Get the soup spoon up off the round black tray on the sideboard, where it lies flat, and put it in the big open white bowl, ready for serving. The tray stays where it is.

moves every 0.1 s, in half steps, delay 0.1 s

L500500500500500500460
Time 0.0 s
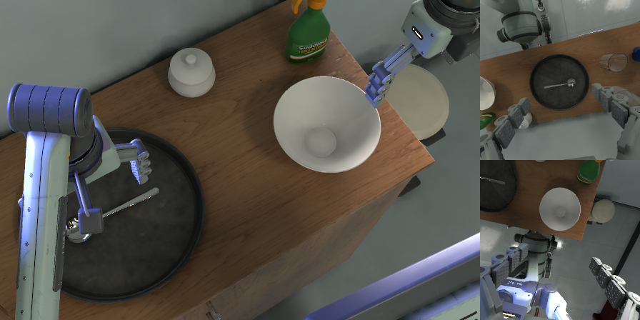C566 R562677360500600500585500553116e631656331 L459691320500600500415500447116e458669245

L500506504500494500460
L497516511500484500460
L497526518500476500500
L495534524500468500460
L496538525500464500460
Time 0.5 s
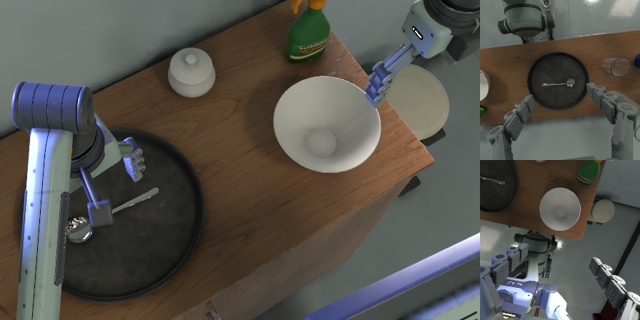C566 R562677360500600500585500553116e631656331 L458696324500600500426500433089e458670246

L496540525500464500460
L497540523500464500460e500502507
L497540523500462500500e501502506
L497540523502462499500e500504507
L496542521502464499500
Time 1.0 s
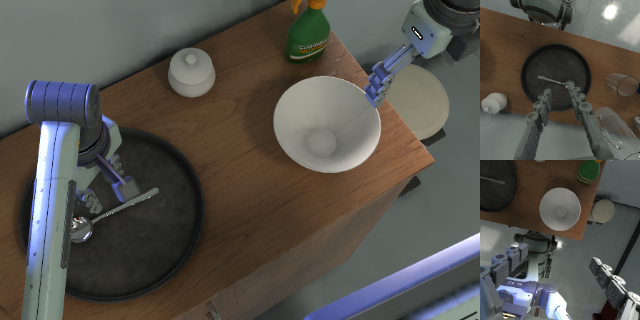C566 R562677360500600500585500553116e631656331 L458707331500600500454500411034e458671249

L498542520501464502500
L497542518501464502500
L497542518500464500500
L496544516500462500500
L499544514500462500500
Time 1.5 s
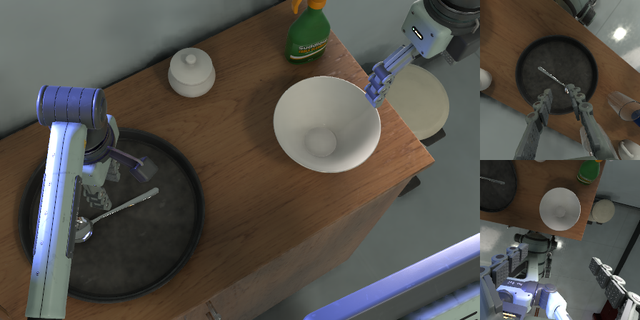C566 R562677360500600500585500553116e631656331 L457719336500600500488500401034e457673252

L499542514502464499500
L498544513502464499500e500502504
L497546511500464500500
L499544510500464500500e492512507
L499544510500464500500e484524507
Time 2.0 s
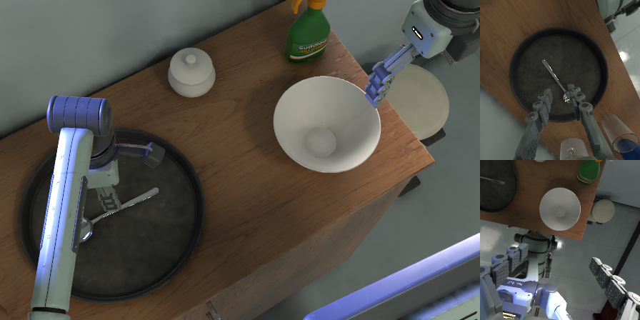C566 R562677360500600500585500553116e631656331 L457732339500600500523500403034e456675254

L498544508500464500500
L500542507500466500500
L499536505501470502500e488518503
L499528503503478501500e484522500
L499522503502488499500e488516500
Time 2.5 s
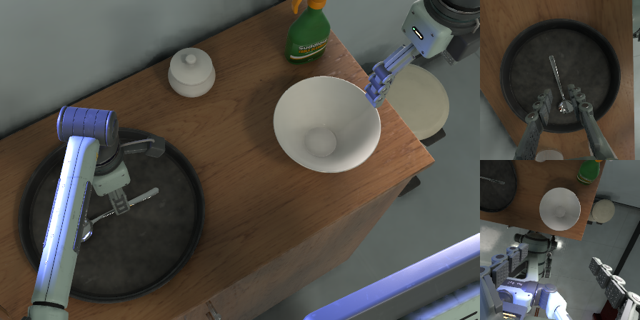C566 R562677360500600500585500553116e631656331 L456742341500600500550500414034e452680256

L499518503
L501512502
L500508500500500500500
hold
hold
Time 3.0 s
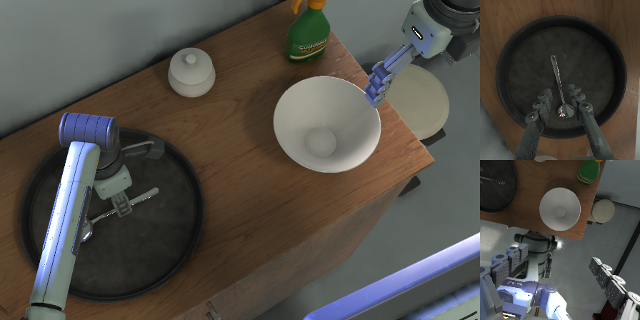C566 R562677360500600500585500553116e631656331 L456745341500600500552500415034e452682256

L500502500
L497514499
L497528499
L497538499500498500500
L498542501
L499538498
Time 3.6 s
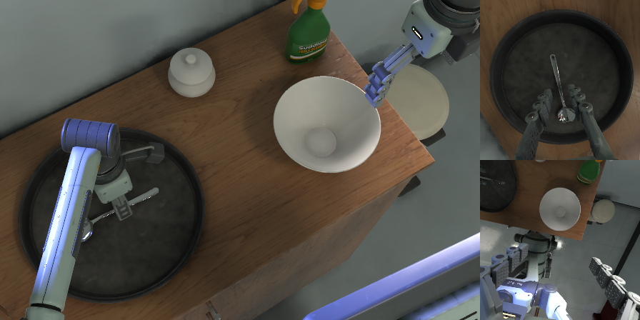C566 R562677360500600500585500553116e631656331 L456752341500600500553500415034e450685256

L499528498
L500518500
L501512502
hold
hold
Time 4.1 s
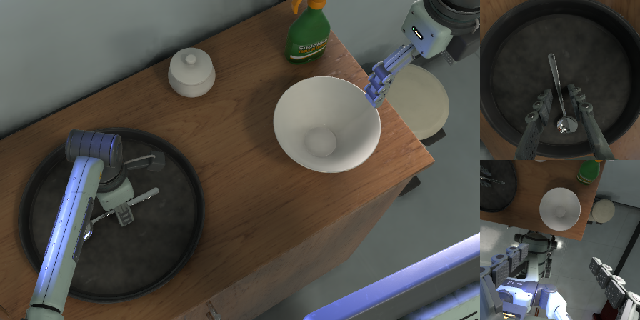C566 R562677360500600500585500553116e631656331 L456758341500600500553500415034e449686257

L500500500500500500466
hold
hold
hold
hold
hold
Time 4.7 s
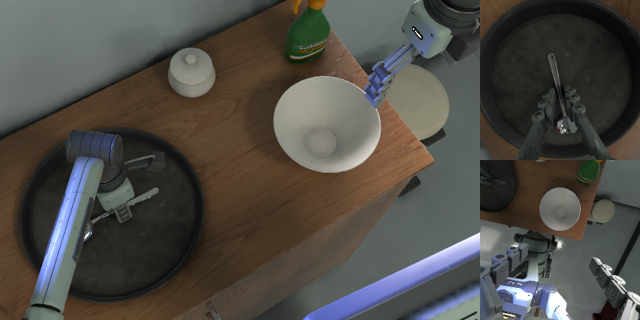C566 R562677360500600500585500553116e631656331 L456758341500600500553500415008e449687257

hold
hold
L500496500
L503482501
L505464501
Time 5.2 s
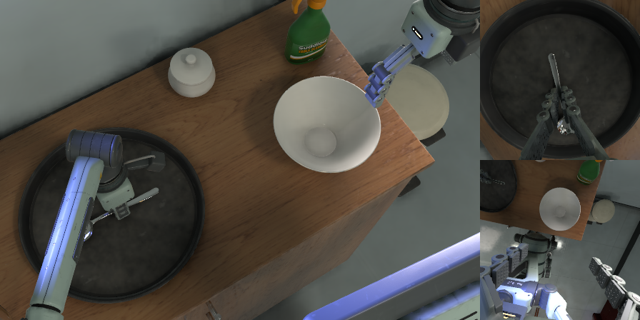C566 R562677360500600500585500553116e631656331 L456757341500600500553500415006e449686257

L516444507e517474506
L530432512e526468512
L550426521503500493500e524472513
L563430528507500489500e522478513
L574438530508500486500e521482515
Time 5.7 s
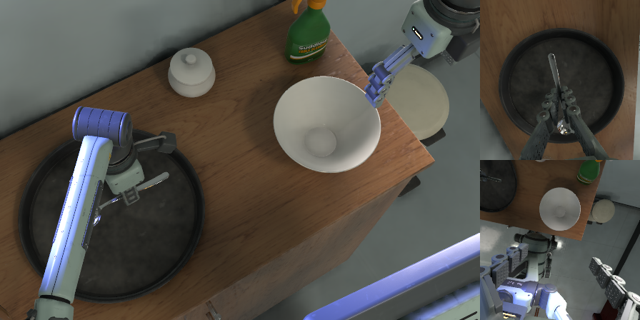C566 R562677360500600500585500553116e631655331 L464740345503600502553500415006e455679259

L582446535510500485500e520486518
L587452537510500482500e519488521
L587458537510500482500e519490521
L590466537511502484500e521492523
L592470538511500484500e522494524
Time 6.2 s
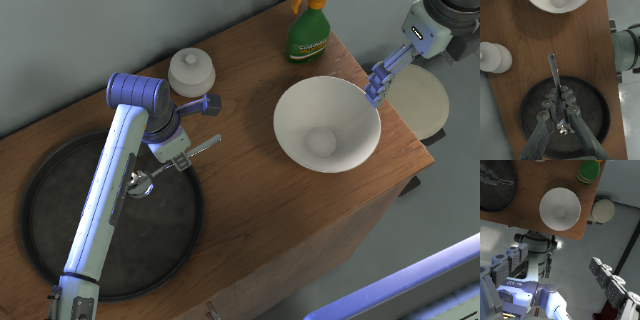C566 R562677360500600500585500553116e631655331 L487727354518598511553500415006e461676265

L592472538510500482500e521496527
L594476540510500482500e522498529
L594482540511500484500e523500531
L596486540511500484500e523502531
L596488540510500482500e524502532
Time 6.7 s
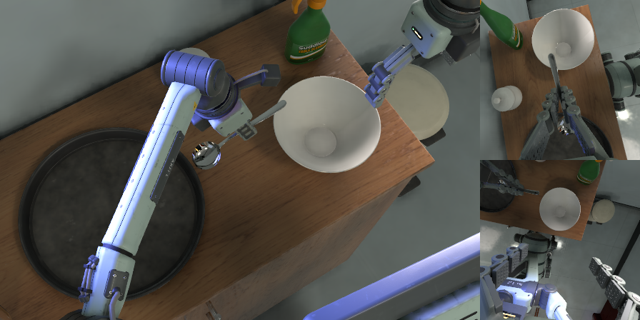C566 R562677360500600500585500553116e631656331 L513720365532592520552500415006e468675274

L595492539510500482500e527504533
L595496539511500484500
L594500540511500484500
L591504539511500484500
L584510536510500485500
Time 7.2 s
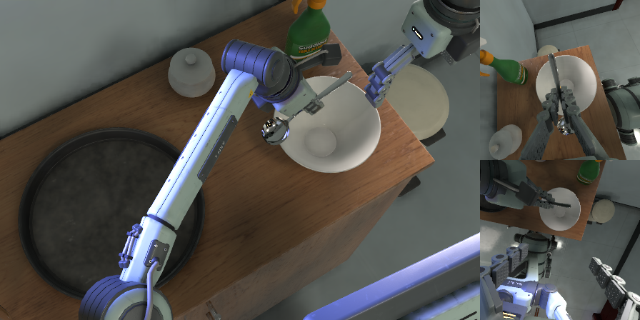C566 R562677360500600500585500553116e631656330 L540719376546584528552500415006e476677284

L570512531509500488500
L554514524507500491500
L535512516e518502515
L521508508
L509504504
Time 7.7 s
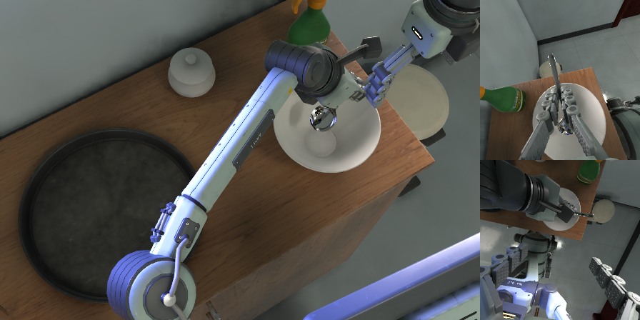C566 R562677360500600500585500553116e631656331 L556722383553579532552500415006e481679290

hold
hold
hold
L500516500
L500534500
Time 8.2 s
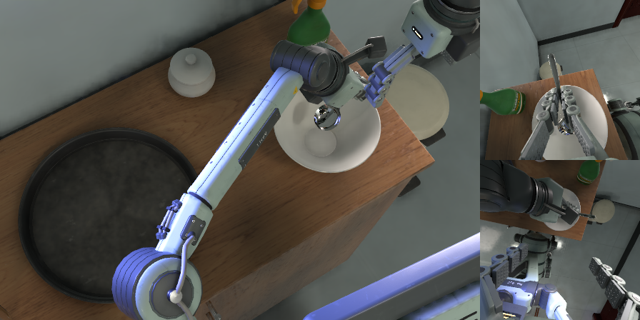C566 R562677360500600500585500553116e631656331 L557723383553579532552500415006e481680290

L498552501
L498560501
L498560501
L497554499
L499542498
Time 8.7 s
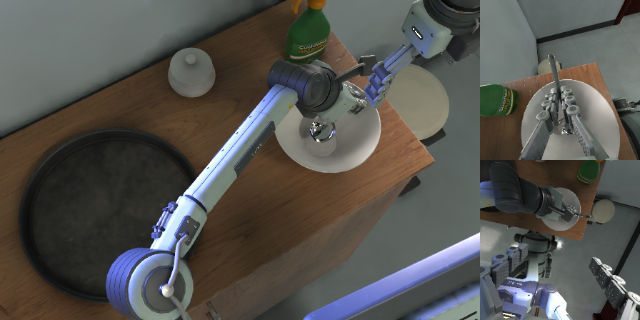C566 R562677360500600500585500553116e631656331 L556738383553579532552500415006e478685292

L500532500
L500520500
L500512500
L500504500
hold
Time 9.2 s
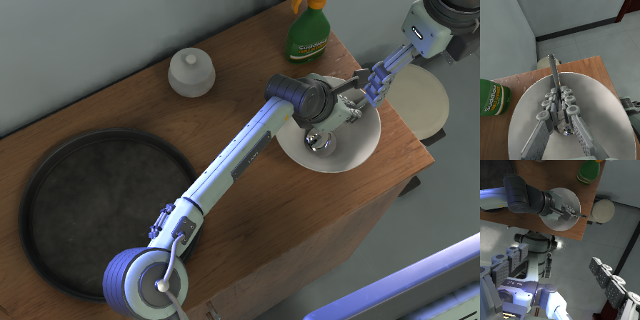C566 R562677360500600500585500553116e631656331 L556744383553579532552500415006e477688293

hold
L500500500500500500532
hold
hold
hold
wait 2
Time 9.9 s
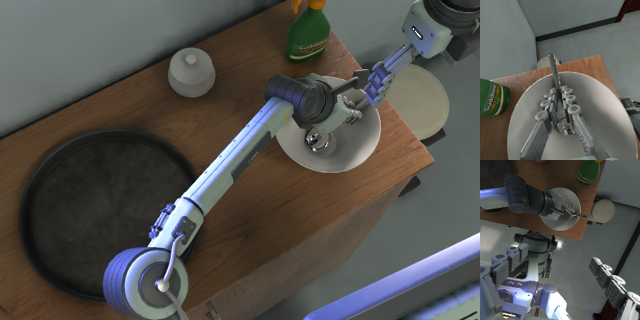C566 R562677360500600500585500553116e631656331 L556744383553579532552500415020e477688293

hold
hold
L496492498e498492492
L489480493e495486487
L481464488e488482479
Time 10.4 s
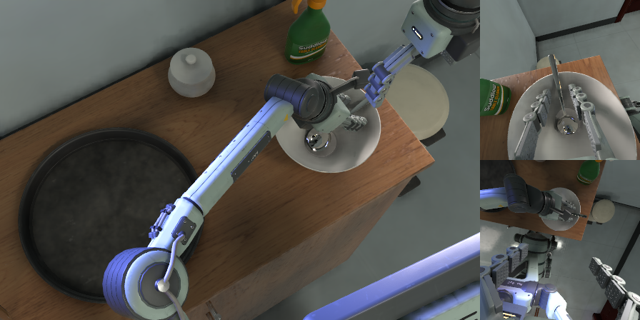C566 R562677360500600500585500553116e631656331 L556743383553579532552500415038e477686291

L474446483e485480474
L468428482e484476470
L468414482e489472469
L472408484e497470472
L479412485
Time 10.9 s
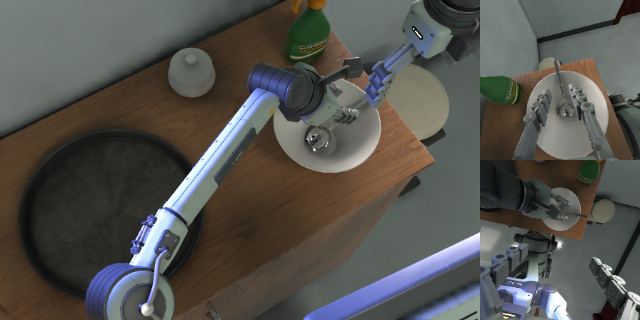C566 R562677360500600500585500553116e631655331 L548724378553579533552500415038e473679283

L484424489
L489438493
L493460497
L497482499
hold
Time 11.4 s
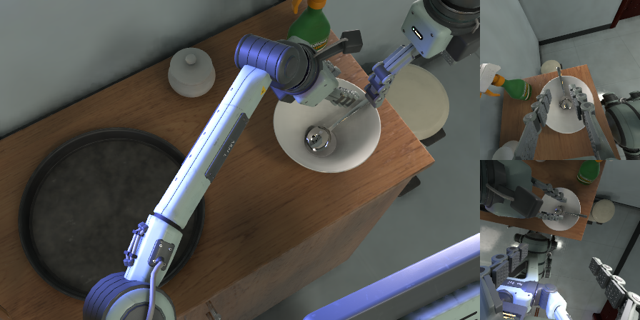C566 R562677360500600500585500553116e631656331 L544708376553579532552500415038e475675281

hold
hold
hold
hold
hold
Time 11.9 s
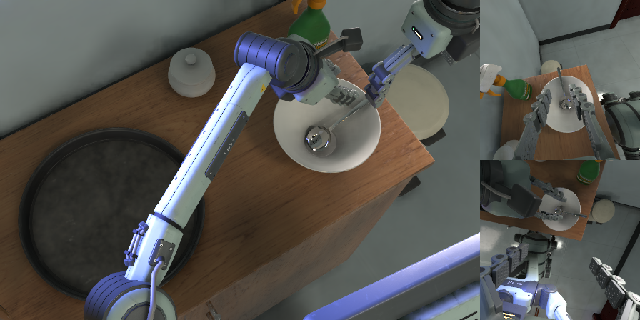C566 R562677360500600500585500553116e631656331 L544708376553579532552500415038e475675281

hold
hold
hold
hold
hold
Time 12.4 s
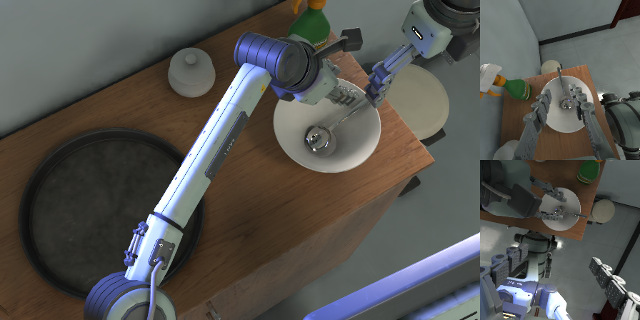C566 R562677360500600500585500553116e631656331 L544708376553579532552500415038e475675281

done
